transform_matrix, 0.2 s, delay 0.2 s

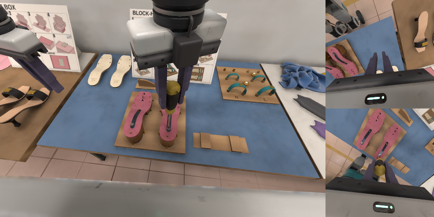R 331 -7 234, -1 0 -100, 39 -92 0, 32. L 410 360 181, 0 0 -100, 26 97 0, 19. Head 3 55. Camera 142 3 467, 58 3 -82, 5 -100 0
right matrix: 0.921 0.389 -0.005 0.331 0.389 -0.921 -0.003 -0.007 -0.006 0.000 -1.000 0.234; gripper: 0.032
left matrix: -0.965 0.261 0.002 0.410 0.261 0.965 0.005 0.360 -0.001 0.005 -1.000 0.181; gripper: 0.019
head: 0.048 0.958

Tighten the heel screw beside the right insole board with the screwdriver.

right matrix: 0.997 -0.075 -0.006 0.331 -0.075 -0.997 0.000 -0.007 -0.006 0.000 -1.000 0.230; gripper: 0.000
left matrix: -0.965 0.261 0.002 0.410 0.261 0.965 0.005 0.360 0.000 0.005 -1.000 0.180
